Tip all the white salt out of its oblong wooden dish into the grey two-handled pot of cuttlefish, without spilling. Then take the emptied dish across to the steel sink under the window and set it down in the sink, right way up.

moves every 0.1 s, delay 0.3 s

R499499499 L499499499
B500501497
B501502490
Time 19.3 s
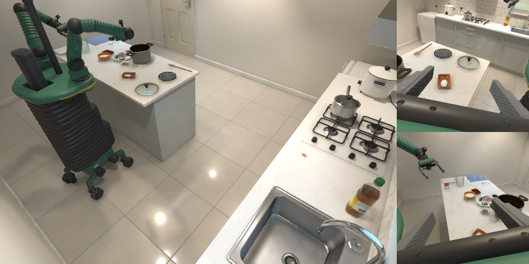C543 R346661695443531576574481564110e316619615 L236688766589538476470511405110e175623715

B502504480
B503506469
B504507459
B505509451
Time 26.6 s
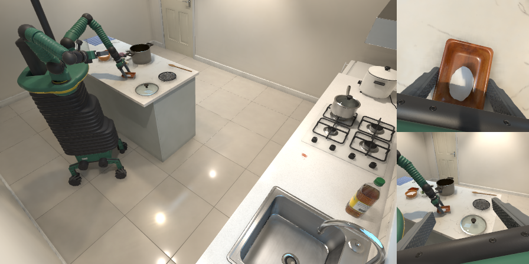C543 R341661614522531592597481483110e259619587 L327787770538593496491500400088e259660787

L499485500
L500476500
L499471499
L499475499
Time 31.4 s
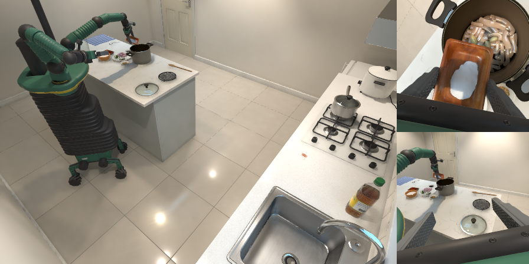C543 R341661614522532592597481483110e259619587 L326735863507594532488533406088e284662773

hold
hold
hold
hold
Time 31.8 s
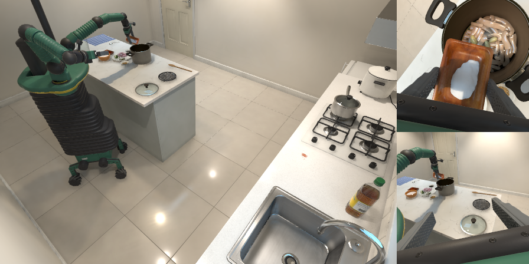C543 R341661614522531592597481483110e259619587 L326735863507594532488533406088e284662772

hold
hold
hold
hold
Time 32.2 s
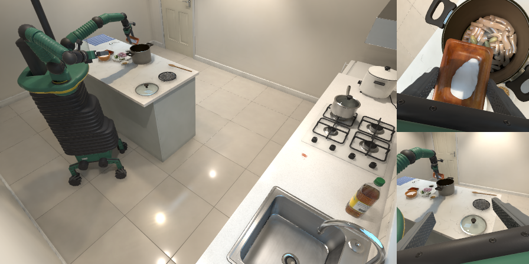C543 R341661614522532592597481483110e259619587 L326735863507594532488533406088e284662772

hold
hold
hold
L499496499504501503500
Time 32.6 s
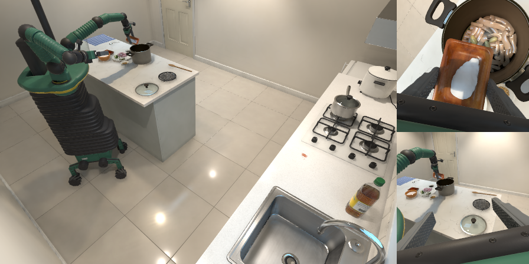C543 R341661614522532592597481483110e259619587 L326735863507594532488533406088e284662772

L500494499507502506500
L502493498511504509500
L503492497513505510500
L503491497514505511500
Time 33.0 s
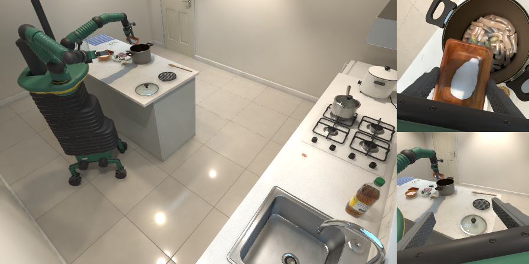C543 R341661614522532592597481483110e259619587 L326735863506594534487535407088e285662771

L502491497515504511500
L502493496515504511500
L503493496515505511500
L504493495515505511500
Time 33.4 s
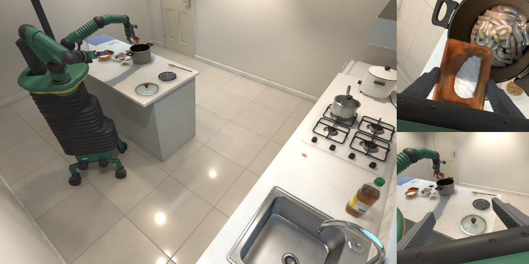C543 R341661614522532592597481483110e259619587 L328732863496587550476548416088e292659762

L504493494514504510500
L504493494513504508500
L503493495512504507500
L503493495512503507500
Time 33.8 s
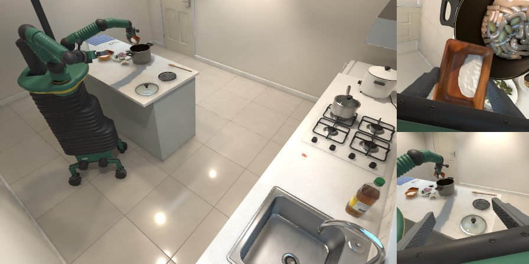C543 R341661614522532592597481483110e259619587 L330730861488572568462560430088e300661749

L502494495511503506500
L503495495510503506500
L502496495510503506500
L502496495510503505500
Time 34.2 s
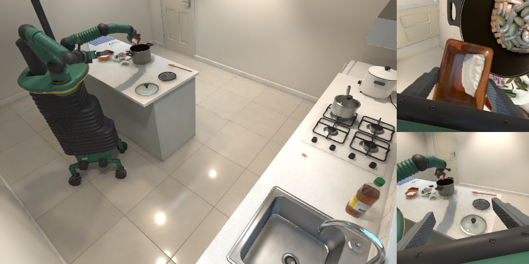C543 R341662614522532592597481483110e259619587 L332728859485557581451567444088e307667738

L502495495510503505500
L501496494510502505500
L502497494511503505500
L502497495511503505500
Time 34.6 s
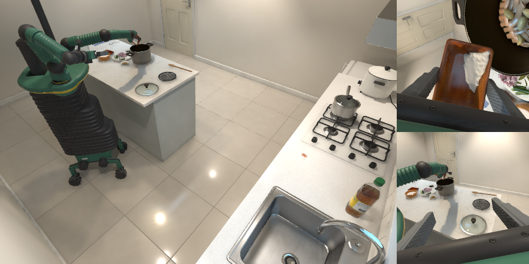C543 R341662614522532592597481483110e259619587 L333726857485543589443570457088e310675729

L502497495511503505500
L501497494510503505500
L501497494510503504500
L501498495509502503500
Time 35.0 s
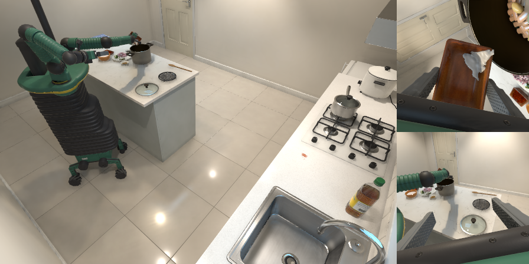C543 R341662614522531592597481483110e259619587 L335725855486528595436571470088e312687721

L500499496508502503500
L500499498
hold
hold
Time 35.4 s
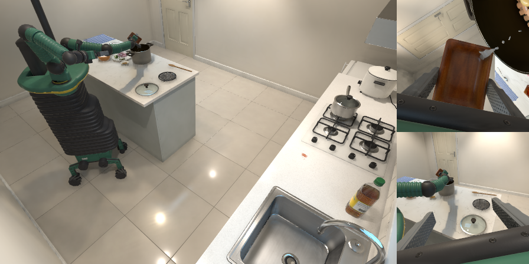C543 R341662614522531592597481483110e259619587 L336725852489513598431570483088e311700716

hold
hold
L498499501501500500500
L498499502
